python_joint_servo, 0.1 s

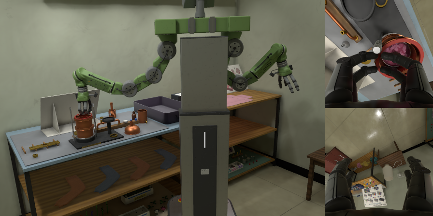R joints 87 -38 86 87 116 154 24, 104 -567 1069, 3 -34 -94, 100 8 0, 126, tips 18 -74 147, 18 74 147, -18 74 147, -18 -74 147. L joints 94 30 20 65 117 157 16, 57 723 956, 7 -1 -100, -100 6 -7, 5, tips 18 11 130, 18 -9 130, -18 -10 130, -18 10 131. Torso joints 748. Base. Camera -1695 206 1454, 96 2 -26, 1 -100 -4
right.servo_j([1.514, -0.664, 1.496, 1.522, 2.019, 2.684, 0.417])
right.gripper.move(0.126)
right.move_thumb(0.018, -0.074, 0.147)
right.move_index(0.018, 0.074, 0.147)
right.move_middle(-0.018, 0.074, 0.147)
right.move_ring(-0.018, -0.074, 0.147)
left.servo_j([1.647, 0.524, 0.350, 1.142, 2.036, 2.734, 0.286])
left.gripper.move(0.005)
left.move_thumb(0.018, 0.011, 0.130)
left.move_index(0.018, -0.009, 0.130)
left.move_middle(-0.018, -0.010, 0.130)
left.move_ring(-0.018, 0.010, 0.131)
torso.move(0.748)
base.move(0.000, 0.000, 0.000)

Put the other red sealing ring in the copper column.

left.servo_j([1.642, 0.524, 0.344, 1.148, 2.035, 2.724, 0.296])
left.gripper.move(0.000)
left.move_thumb(0.018, 0.009, 0.129)
left.move_index(0.018, -0.005, 0.128)
left.move_middle(-0.018, -0.006, 0.129)
left.move_ring(-0.018, 0.006, 0.128)
